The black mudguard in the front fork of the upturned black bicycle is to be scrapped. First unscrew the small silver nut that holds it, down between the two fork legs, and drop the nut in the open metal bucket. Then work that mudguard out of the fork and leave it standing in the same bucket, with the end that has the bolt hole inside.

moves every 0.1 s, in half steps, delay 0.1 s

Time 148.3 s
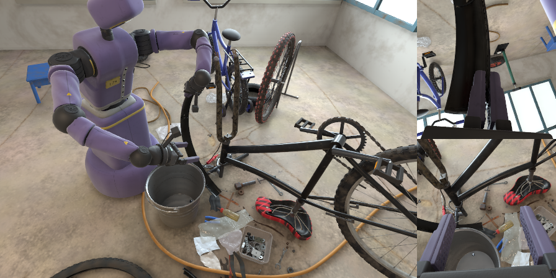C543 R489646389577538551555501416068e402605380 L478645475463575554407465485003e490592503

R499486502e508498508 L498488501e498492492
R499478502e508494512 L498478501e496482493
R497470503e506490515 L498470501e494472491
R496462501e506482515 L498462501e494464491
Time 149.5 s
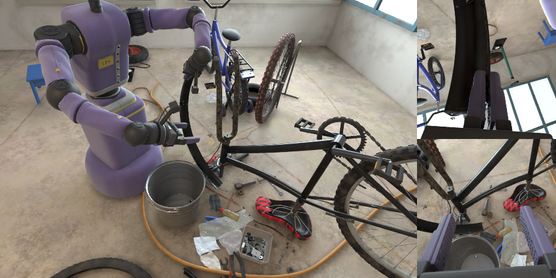C543 R489622389577539551555500416068e402588386 L478621475463576554407465486003e486569503

R495454504e514466521 L498456501e491460490
R495454504e517464522 L498454501e491458490
R495454504500500500500e519464524 L498454501e491456490
R497454503e519462526 L498452501e491456490
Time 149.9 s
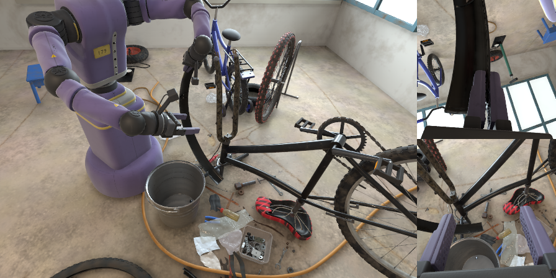C543 R489614389577539551555500417068e403581389 L478613475463576554407465486003e484561503

R495456504e521464525 L496456501e493460489
R495456504e522464527 L498458501e492460488
R495456505e524462529 L498456501e492458488
R493452506e522458527 L496454501e493458489
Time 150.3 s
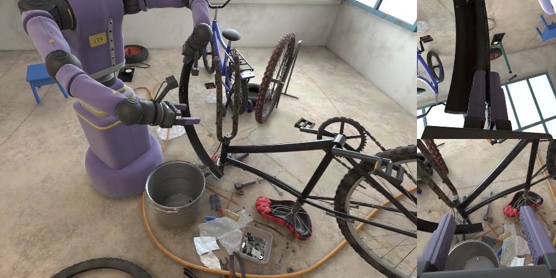C543 R489603389577538551555501417068e406571394 L478602475463576554407465486003e482549502

R491442506e514452521 L498452501e493458489
R491436506498500499500e508448514 L498452501e492458488
R491440506497500497500e508452512 L498456501e492460488
R492440508497500497500e506454513 L496458501e492462488
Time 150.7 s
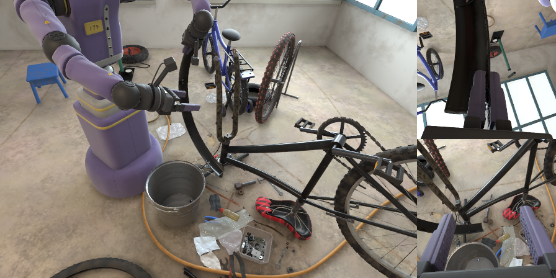C543 R489593389577538551555499417068e406562396 L478593475463576554407465486003e481542502

R492436508497500497500e503452510 L498456501e492460488
R489438507497500497500e505452511 L498456501e492462488
R489440507499500496500e508452514 L496458501500500500500e492464488
R492448508499500496500e514454521 L497462503e492464486
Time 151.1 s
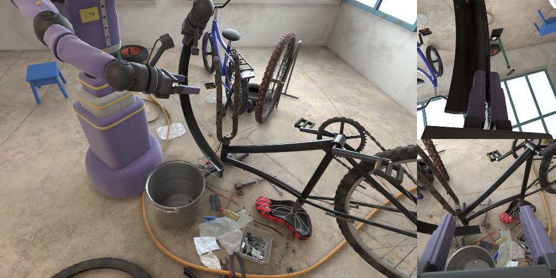C543 R489578390578537550555496417068e406549398 L478584475463576554407465486003e479530501

R491458506e522460527 L499470502e493468483
R491470506e516474521 L498480501e494480487
R491482506e505488511
R491492506e504498505
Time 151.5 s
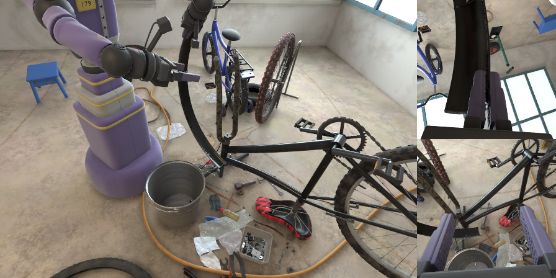C543 R489573390578537550555495417068e408543401 L479580475463576554408465485003e478525500

hold
hold
hold
hold
R491496506
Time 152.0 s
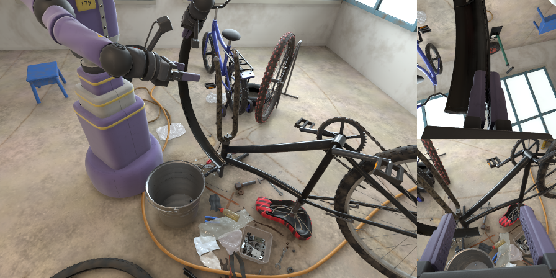C543 R489572390578537550555495417068e408543401 L479580475463576554407465486003e478525500

R492504508503504503500
R492518515511508511500
R490532517521514517500
R493546521529520521500
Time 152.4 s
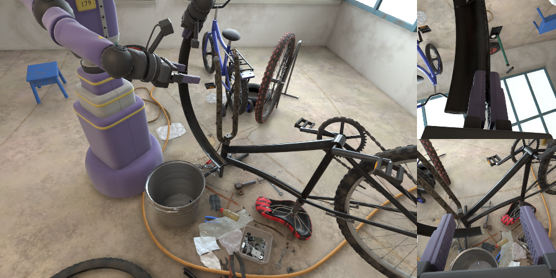C543 R489575390578538549553501415068e407544400 L479580475463576554407465485003e478525500

R492560525537526527500
R490570532542530534500
R487576537549534536500e492544515
R486580539554540537500e487550520
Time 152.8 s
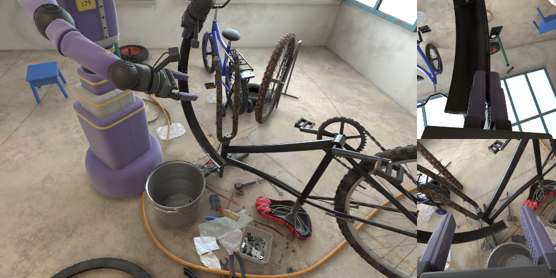C543 R489591396579542545529539412068e404552402 L479580475463576554407465485003e478525500

R483582544558546538500e482550519
R478580549564552536500e478550518
R474578551570556535500e475550521 L496496501502500499500
R472572551571556532500e473550524
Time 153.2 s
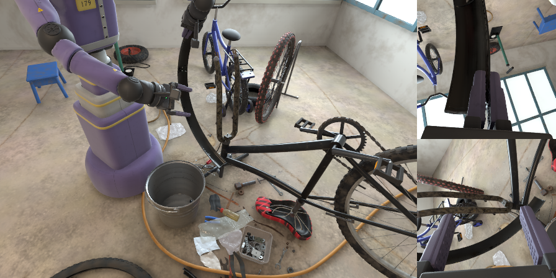C543 R487607404581546537490573433068e400561404 L479580475463576554408465485003e478525500

R471562554574558529500e469548525
R469552552575560525500e466544526
R466540549576562519500e464540527
R465530545576562514500e462538527
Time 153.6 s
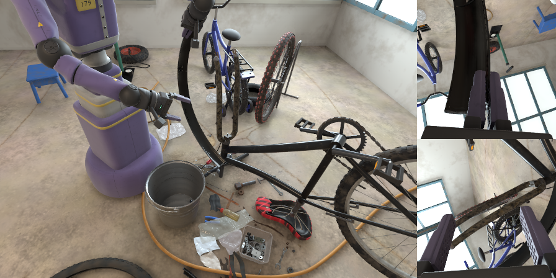C543 R480623416585546525452588503068e389574410 L478579475463575554408465485003e478525500

R465522541575558510500
R466512534574556505500
R466504528568554500500e462526527
R467500522563548497500e467520522
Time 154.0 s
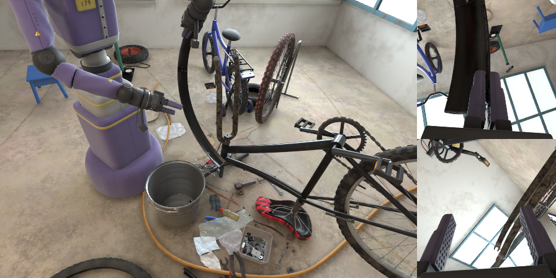C543 R474628424590543512460568561068e382579414 L478579475463575554408465485003e478525500

R470494519557542495500e470516521
R473492514550538495500e474514519
R476492511542532493500e479510516
R481492507531524493500e485508512
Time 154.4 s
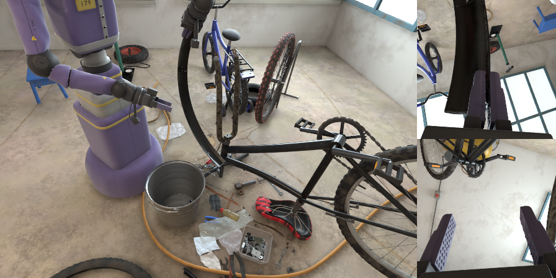C543 R466628428593538497491530595068e373584419 L478579475463575554408465485003e478525500

R486492504521516494500e490504509
R492494500512510497500
hold
R498498501502500499500
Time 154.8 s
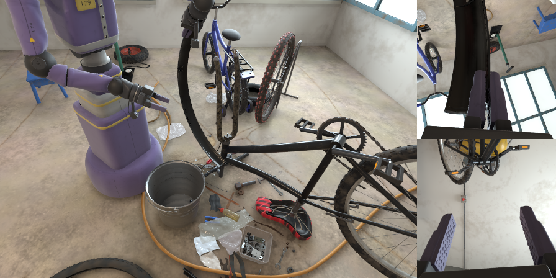C543 R464627429593536492502517599068e371584420 L478579475463575554408465485003e478525500

hold
hold
R498498501498500501492 L498494494499514498500
R498498501500500500484 L497490490498526499500
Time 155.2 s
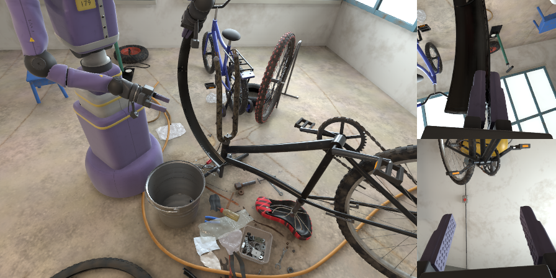C543 R464627429593536492502516599068e371584420 L479579475464575555407465486003e478525499

L496488486498530499500e495488472
R498498501500500500492 L496488486499530496500e493482473
L498488486499530496500e493484473
R498498501500500500491 L498488484499530496500e493492473
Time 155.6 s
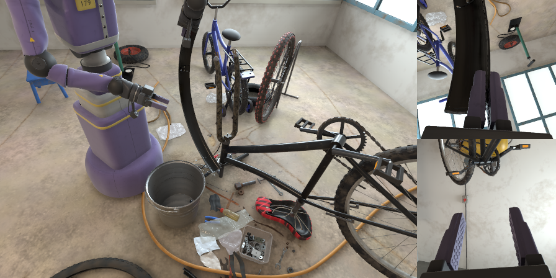C543 R464627429593536492502516599045e371584420 L479578472476576560406466506003e477522496

L497488482499530498500e493494473
R498498499499500498492 L497488480499530498500e493492473
L498488478500528500500e492494471
L499488475500530500500e490496470
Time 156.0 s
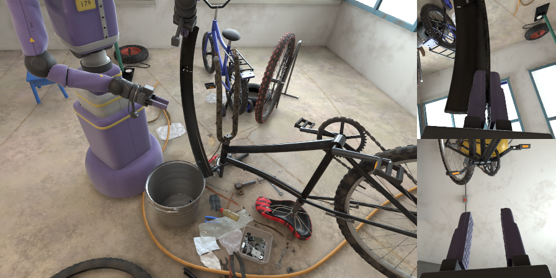C543 R464627429593535492502516599028e371584420 L479576468492577563410468528003e476520491

L498488471500530500500e485490467
L498488469500530500500e481484462
L497488468500530500500e481490462
R499498502500500500503 L497486468500530500500e482494465
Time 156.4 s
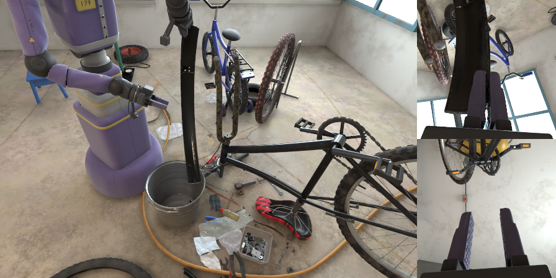C543 R464627429593535492502516599028e371584420 L479574462506577564419466547003e473517484

L498486469501530502500
L498486469501530502500
R498498501500500500497 L497486468500530500500
L496486464500530500500
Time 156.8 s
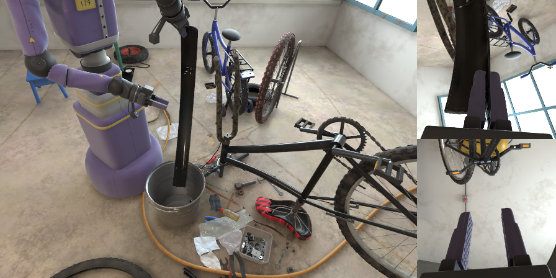C543 R464627429593535492502516599031e371584420 L479571455519576562432465565003e469516478

L496484462500530500500
L496480462502528499500
L493478460502528499500
L493476458499530498500
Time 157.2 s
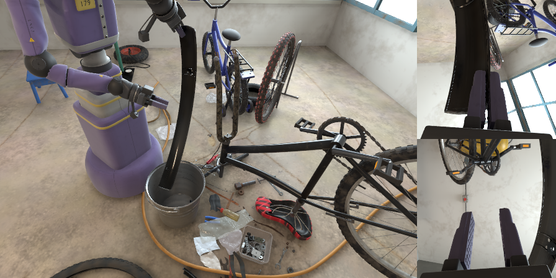C543 R464627429593535492502516599027e371584420 L479568446533575557449463578003e465515473

L493474458499530498500
L493474458501530498500
L492474457501530498500
L492474455500530500500
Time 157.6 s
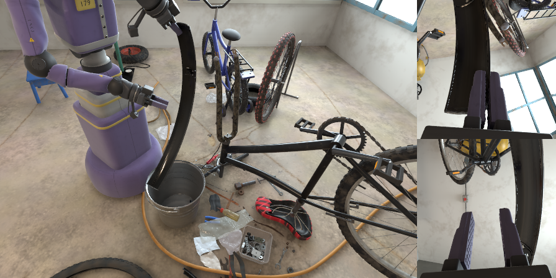C543 R464627429593535492502516599027e371584420 L478563436546574549468462587003e460513467

L492474455500530500500
L492474457499530498500
L492474457499530498500
L493474458499528498500
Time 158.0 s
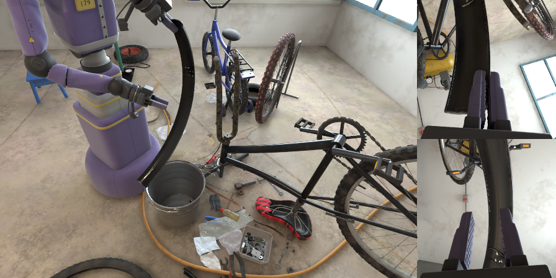C543 R464627429593535492502516599027e371584420 L476558425556573538488461591003e454512462

L496484476499518498500
L496494495
hold
hold
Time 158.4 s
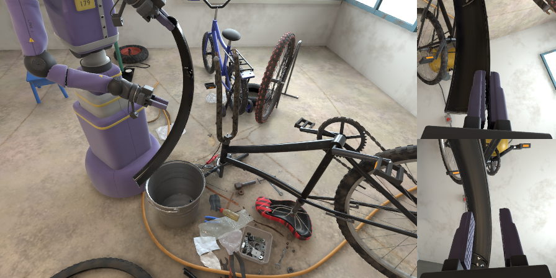C543 R464627428593535492502516599027e371584420 L475554419562573531501461592003e451511460

L499498504500500500500
hold
R499498504
hold
R501498504
hold
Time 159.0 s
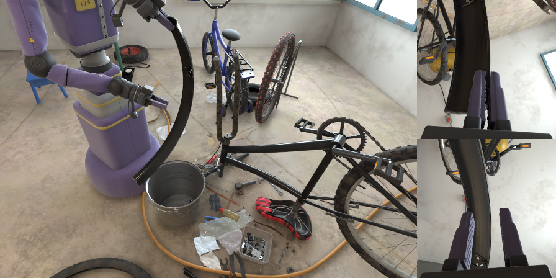C543 R464627429593535492502516599027e371584420 L475555419561573531501461592003e451511460

hold
hold
R516504500
R534510497
R540510495
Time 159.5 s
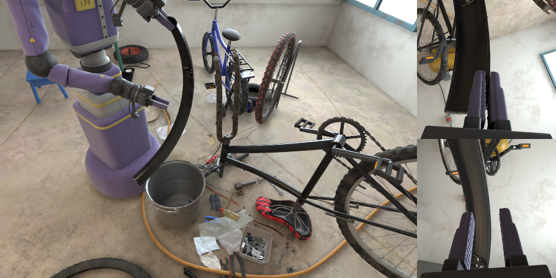C543 R466627429593535492502516599027e373585421 L475554419561573531501461592003e451511460

R539510498500500500503
R533510499
R527510499501500502496
R525508499
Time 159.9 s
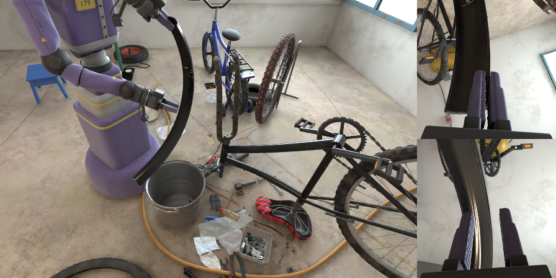C543 R475630428593535492502516599027e382585426 L475555419561573531501461592003e451511460

R523506500500500500500
R512502499
hold
hold
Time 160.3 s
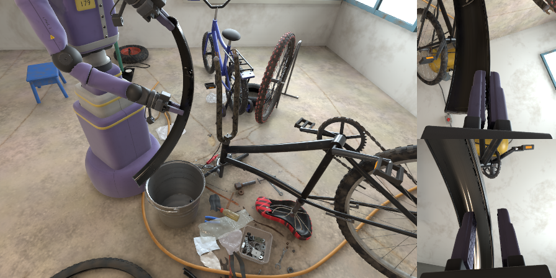C543 R479632427593535493502515599023e389583427 L475555419561573531501461592003e451511460

hold
R499496502
hold
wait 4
R497494503
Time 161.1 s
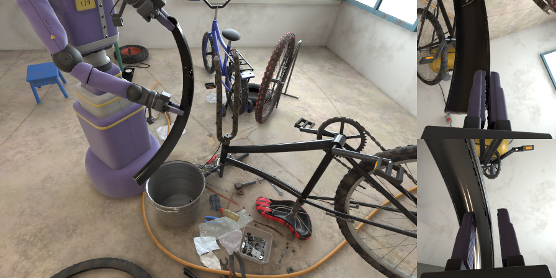C543 R479632427593535493502515599023e389583427 L475555419561573531501461592003e451511460

hold
hold
hold
R497496505500500500490
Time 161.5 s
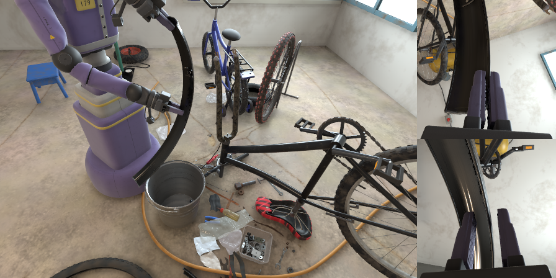C543 R479632427593535493502515599023e389583427 L475555419561573531501461592003e451511460

R497496505500500500478
R497496505
hold
hold
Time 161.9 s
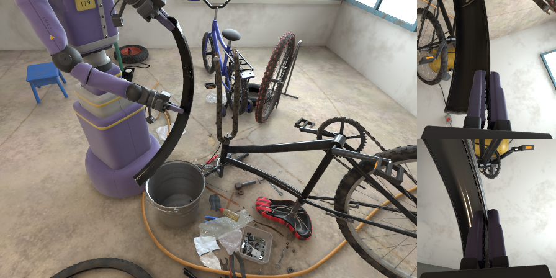C543 R479632428593535493502515599003e388583427 L475555419561573531501461592003e451511460

hold
hold
L499498504500500500519
hold
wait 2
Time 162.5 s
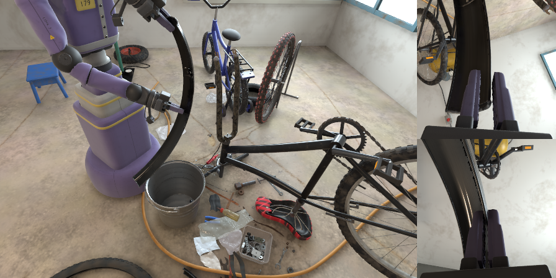C543 R479632428593535493502515599003e388583427 L475554419561573531501461592021e451511460

hold
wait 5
L500500506
hold
hold
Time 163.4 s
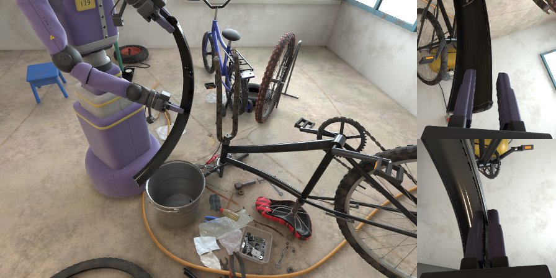C543 R479632428593535493502515599003e388583427 L475555420561573531501461592022e451511461

L497498505
hold
L497496503500500500504
L484480496e481494491
L469464492
L464460495496498501500
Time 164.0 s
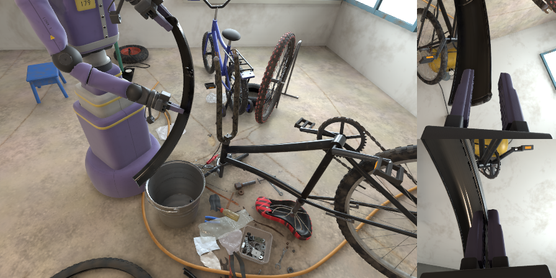C543 R479632428593535493502515599003e388583427 L473552418562573531501461592026e449510460

L469466508492494502505
R498494499497500503500 L476476534486486502500e515470525
R495490495495500504500 L483484559478478502505e529452546
R491484490493500504500 L488488570476474502500e528446559
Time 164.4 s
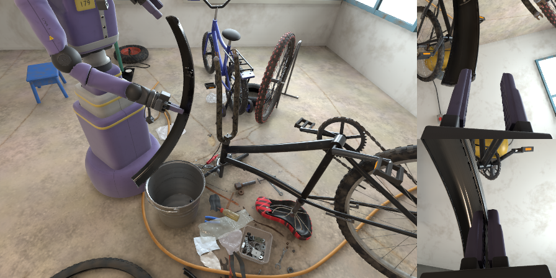C543 R479631427593537492502516599003e387584428 L467545424558576528492471595036e450501465

R489478489491496506500e482500480 L492494571474472503500e528456559
R487470483490494509500e489486451 L502506562474472505500e534474557
R483466478489494511500 L512518553474472505500
R475464468482492517500 L517524547474472503500
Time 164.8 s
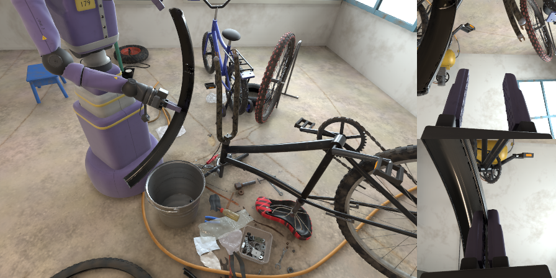C543 R476627424590542492498522598003e384583422 L467545436552582524476487596036e455494476

R468458459477490523500 L517524547474472503503
R467456455476490525500 L517524547474472505500
R467458455476492525500 L519524547476474504500
R469458457475492523500 L521524546476474502500
